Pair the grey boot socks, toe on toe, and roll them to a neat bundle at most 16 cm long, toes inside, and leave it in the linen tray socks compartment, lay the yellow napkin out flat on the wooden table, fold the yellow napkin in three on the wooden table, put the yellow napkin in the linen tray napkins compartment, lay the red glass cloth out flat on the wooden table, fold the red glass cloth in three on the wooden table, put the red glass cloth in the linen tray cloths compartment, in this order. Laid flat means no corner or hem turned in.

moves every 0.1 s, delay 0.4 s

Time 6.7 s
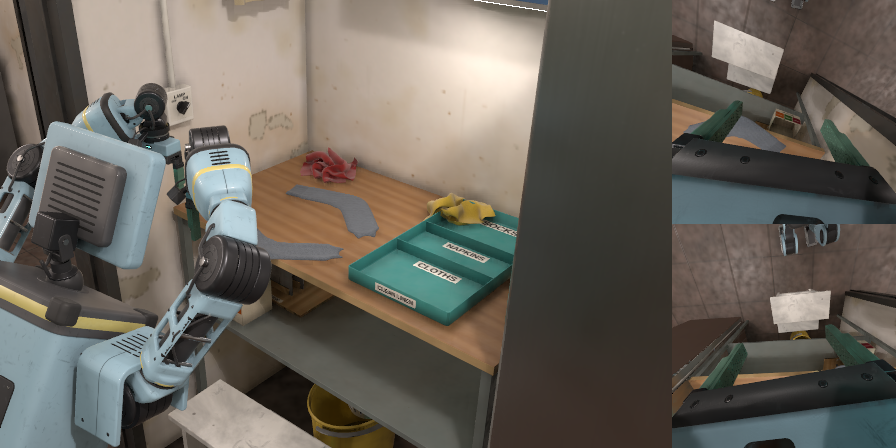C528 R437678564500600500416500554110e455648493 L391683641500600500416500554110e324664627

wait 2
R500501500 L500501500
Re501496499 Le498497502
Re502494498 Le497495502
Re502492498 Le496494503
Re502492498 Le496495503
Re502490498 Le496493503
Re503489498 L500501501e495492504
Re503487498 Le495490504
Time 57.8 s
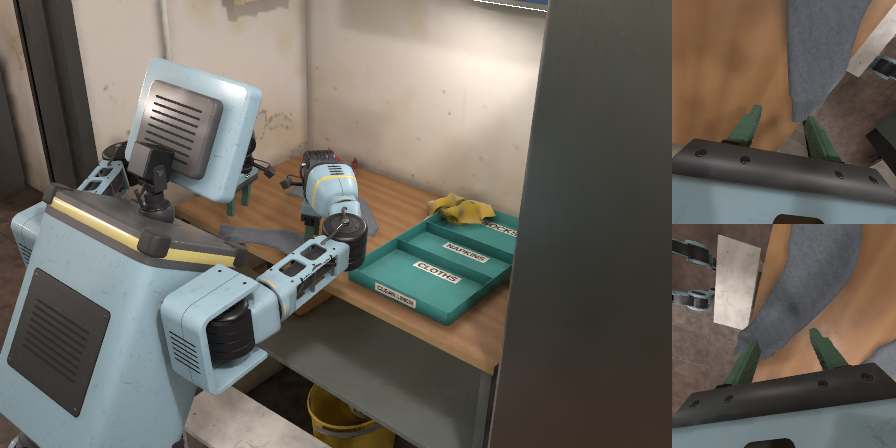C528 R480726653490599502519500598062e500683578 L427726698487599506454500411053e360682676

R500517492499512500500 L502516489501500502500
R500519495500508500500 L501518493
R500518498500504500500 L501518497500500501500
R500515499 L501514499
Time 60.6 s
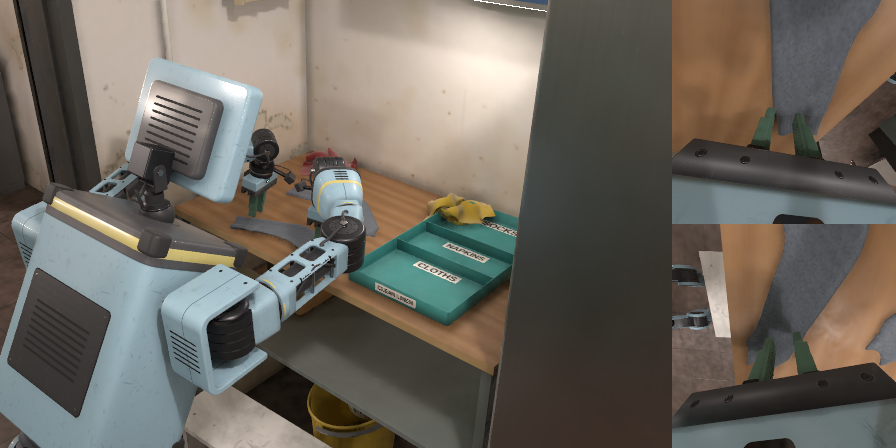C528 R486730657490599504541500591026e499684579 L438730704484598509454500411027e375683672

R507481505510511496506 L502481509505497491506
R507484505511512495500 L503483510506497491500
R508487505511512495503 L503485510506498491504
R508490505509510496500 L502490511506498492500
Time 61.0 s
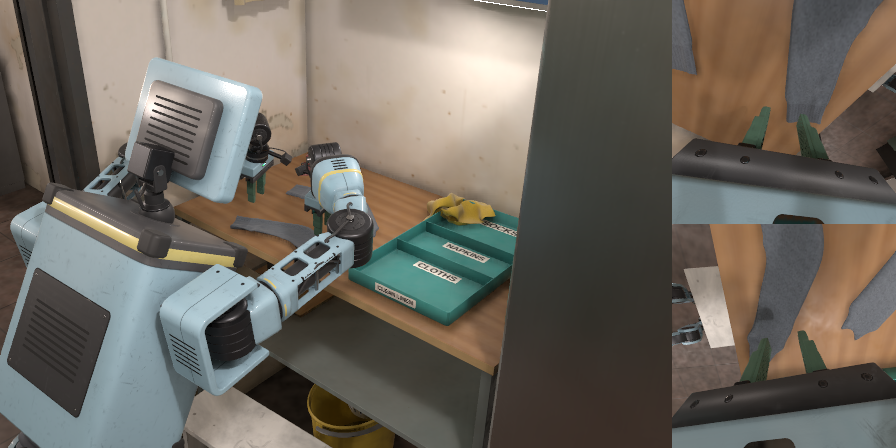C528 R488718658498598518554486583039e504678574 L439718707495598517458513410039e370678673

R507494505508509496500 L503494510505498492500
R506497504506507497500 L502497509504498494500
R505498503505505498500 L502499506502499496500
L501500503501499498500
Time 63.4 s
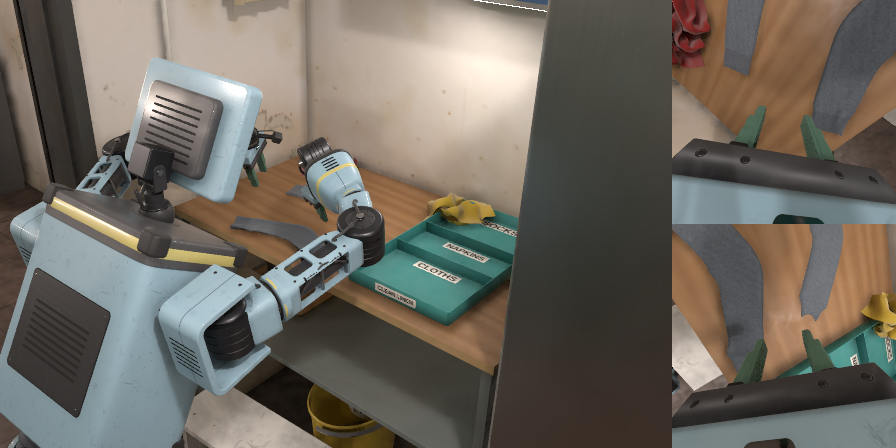C528 R494709662518589541573460556050e509674568 L442709715517593532471536411050e361677675

R506508508505512505500 L508507512500488490500e500504501
R507507508505512505500 L508507512500488490500
R507506509505511505500 L508506511500488490500
R507507508505511505496 L508507512500487490496
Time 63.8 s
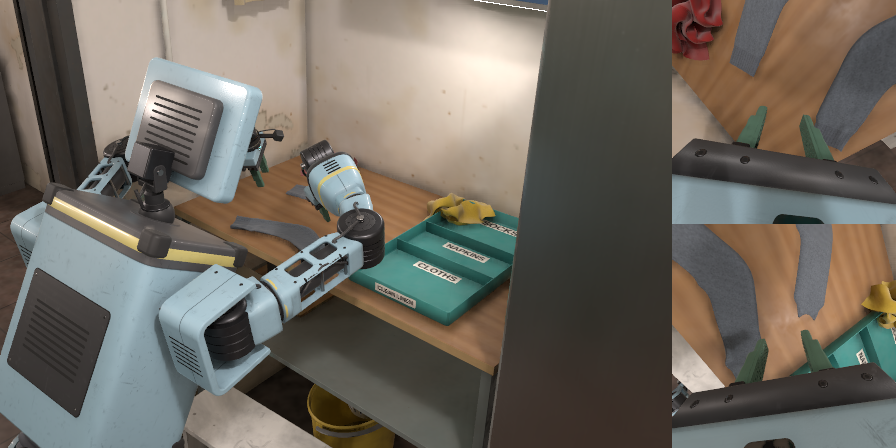C528 R496711665519588544580461545047e509676569 L444711719522592534487537408047e361679675

R506507508505511505500 L509507512500487490500
R506507508505511504500 L509507512500488490495
R506507508504512504500 L508506512500488490500
R507507509505512505500 L507507511500488490500
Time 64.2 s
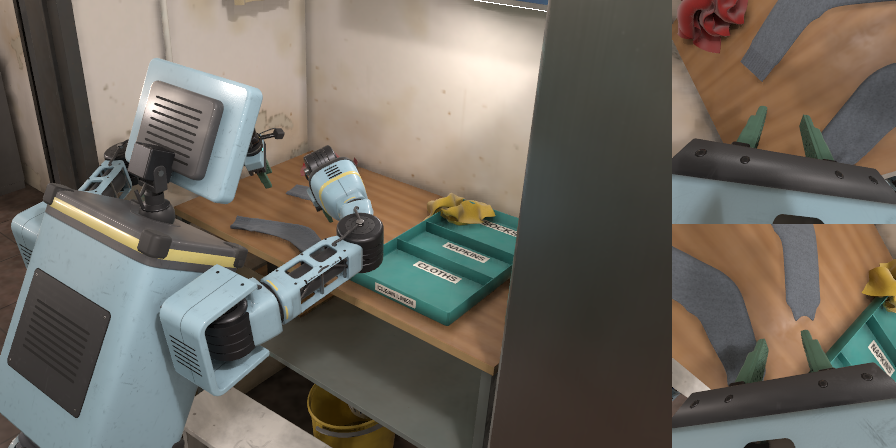C528 R498714668520586546589464529047e508679570 L447714723527588538507537407047e361681676

R507507509505511505500 L508507511500488490500
R507507508505511505496 L508507512500488490500
R506507508505511505500 L508507512500487490500
R507507508505512505500 L508507512500487490496
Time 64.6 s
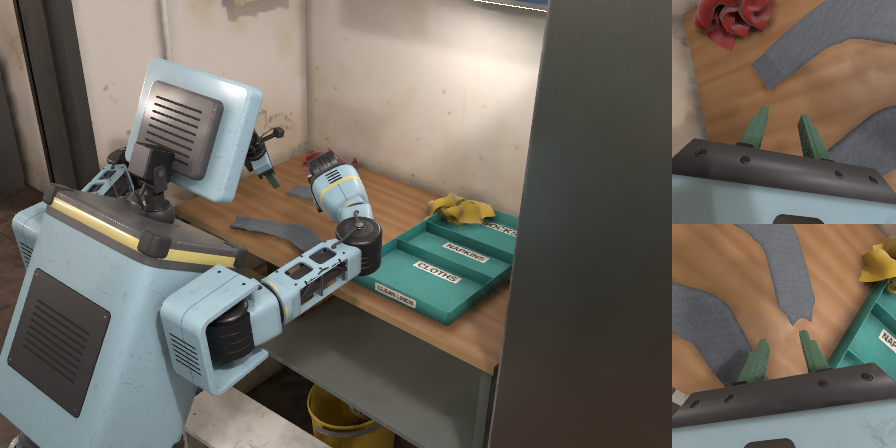C528 R502717672522584549595470508043e507682571 L451717729533583544533533412042e363685676

R506506508505512504500 L508507511500488491500
R506506508505511504500 L508507512500488491496
R506507508505511505500 L509507511500488490500
R507508508505511505497 L508508511500488490500
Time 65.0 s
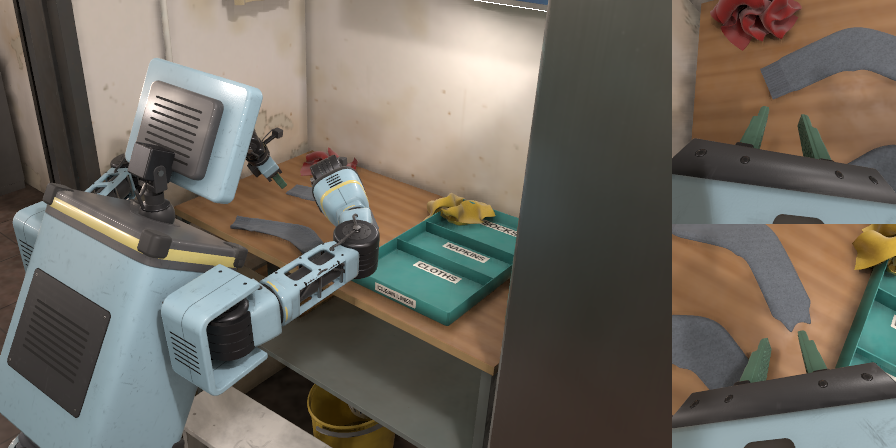C528 R504721676524582551597478490039e506685573 L454720734536578551554527420042e365688675

R507507509505511505507 L508507512500487490500
R506506508504511505500 L508507511500488490500
R506506507504511504500 L507506510500489491503
R505506507504509503500 L506505509500490492497
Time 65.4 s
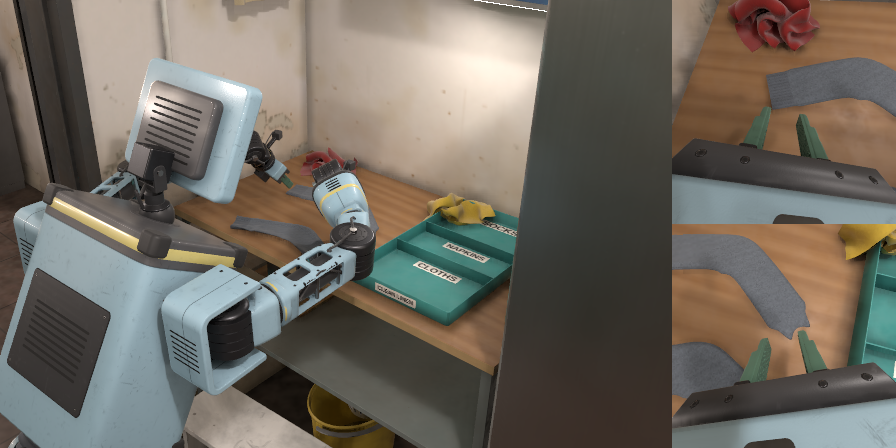C528 R507723679527581552595485473039e504687575 L458723739537574556569519430037e368691675

R504504505503507503500 L505504507500492494500
R503503503502505502503 L504503505500494496500
R502501502502503501500 L502501503
R500501501501501500495
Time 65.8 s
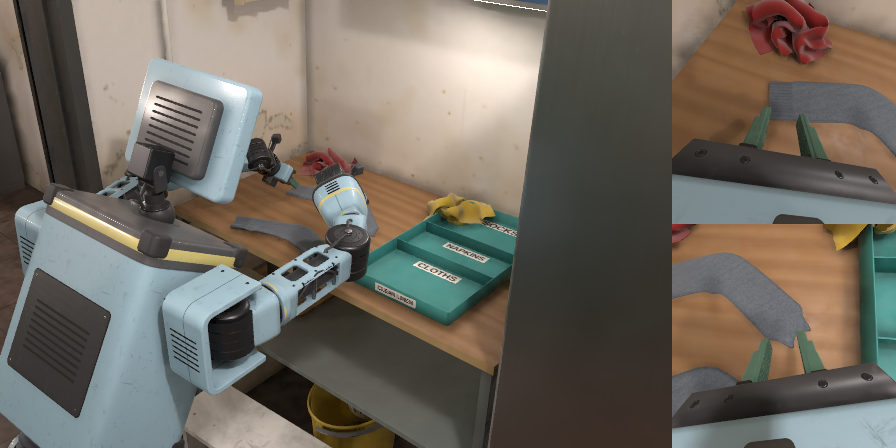C528 R510726683530579553589496455036e501689578 L461727744537568564584506446040e373694673

hold
hold
hold
hold
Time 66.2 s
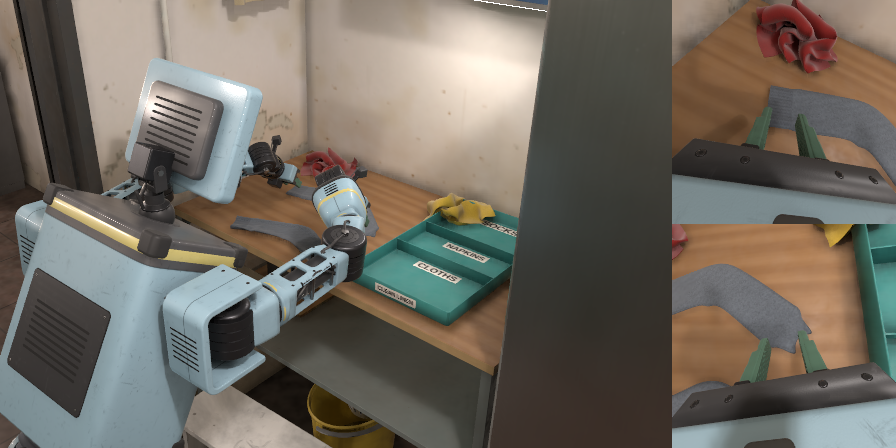C528 R511728685532578553585500448039e499690579 L463728747535565567589500454034e377696672

R501502501 L501502501
R502504502 L501504503
R503507504 L502507504
R505509505 L502509506
R504511506 L503511506
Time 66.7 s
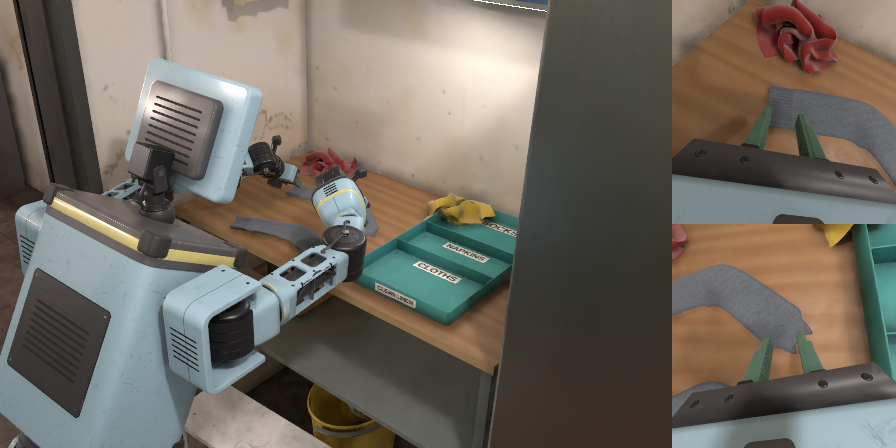C528 R511728685532578553585500448034e499691579 L463728747535565567589500454034e377696672

R504511507 L504512506
R505510506 L504511506
R504509505 L503510506
R503508504 L502508504
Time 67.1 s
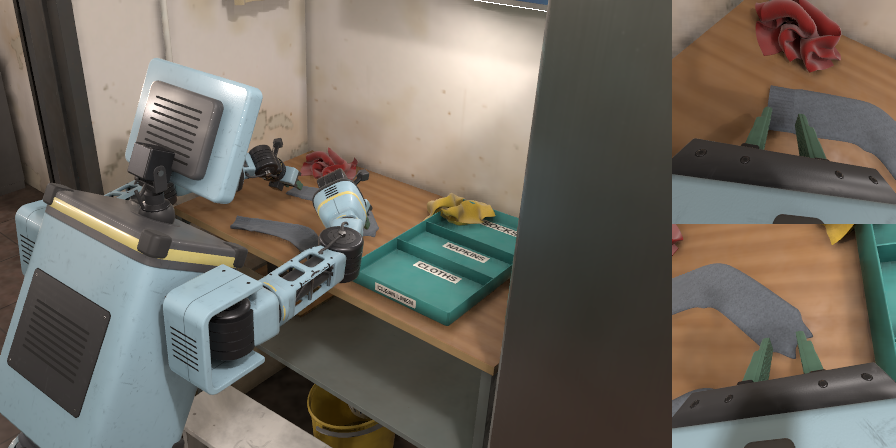C528 R513731687532578553585500448034e498692580 L464731749535565567589500454034e379697671

R502506503 L502506503
hold
R500501501 L500503501
hold
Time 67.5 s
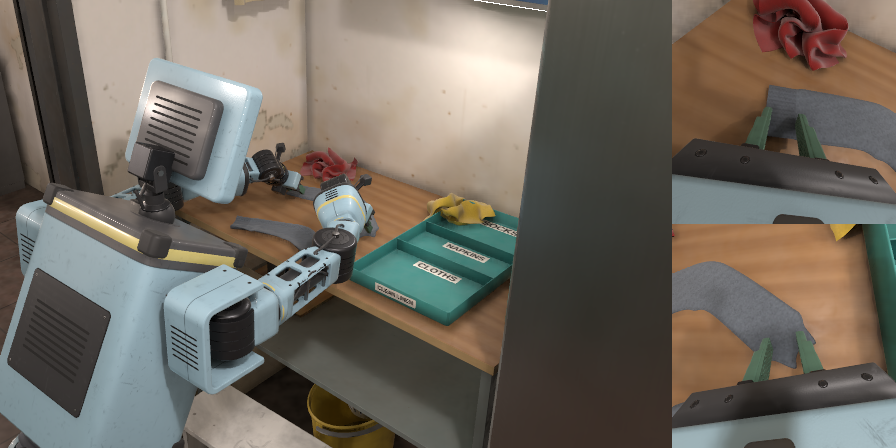C528 R515735689532578553585500448034e494694583 L465735751535565567589500454034e384698669

hold
R500501501500500500495 L500503501500500500495
L501503500
R499501501499500500490 L501503500499500500490
R499501501 L502503499
R498501502500500500496 L502503499499500500497
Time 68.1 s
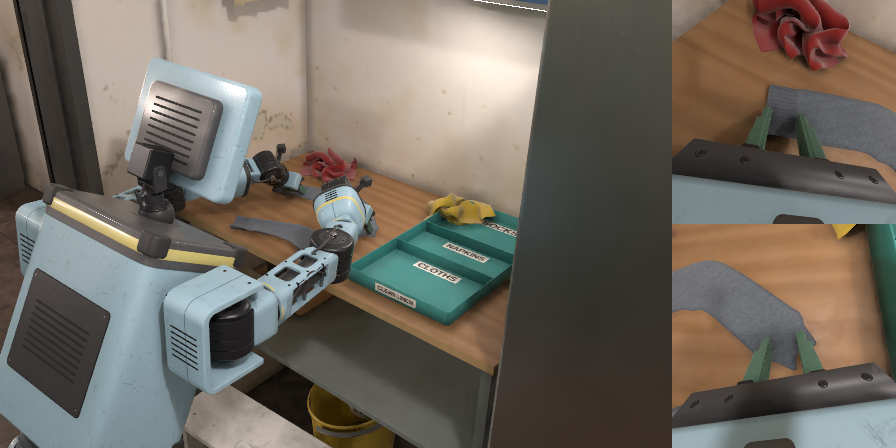C528 R515737690532578554585500448034e493695583 L466736752535565567589500454034e385699668

L502503499
R498501502500500500495 L502503499500500500494
R498501502 L503503499
R498501502500500500495 L502503499499500501496
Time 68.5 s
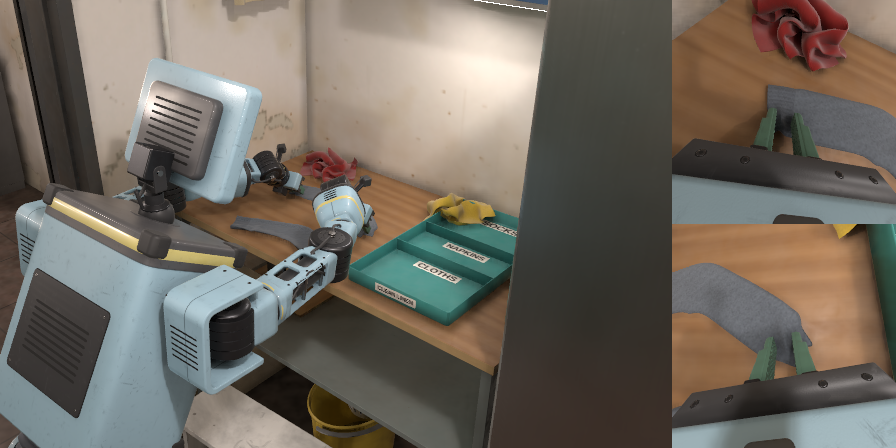C528 R515737690532578553585500448023e492694584 L466736752536565567589500454022e386699668

R498501502 L503503498
R499501501500500500497 L502503499500500500497
R498501501 L502503499500500500500
R498501502 L502503499
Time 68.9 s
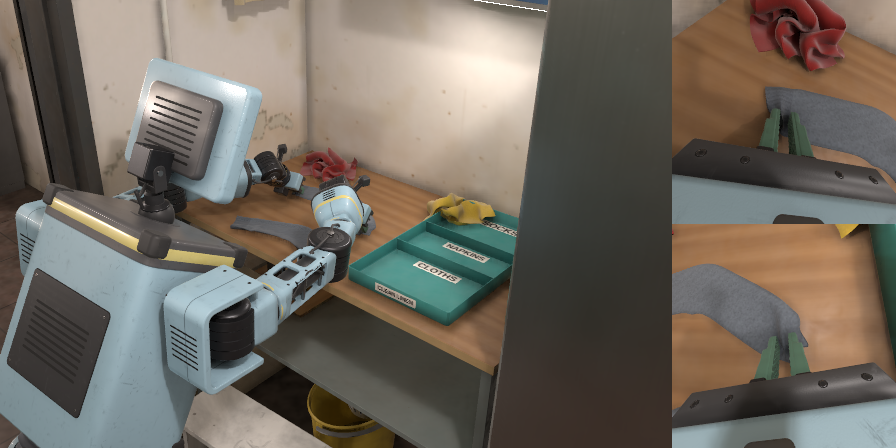C528 R514737691533578553585500448014e491694584 L467736752536565567589499454013e386699668

hold
R499501502 L502503499
hold
hold
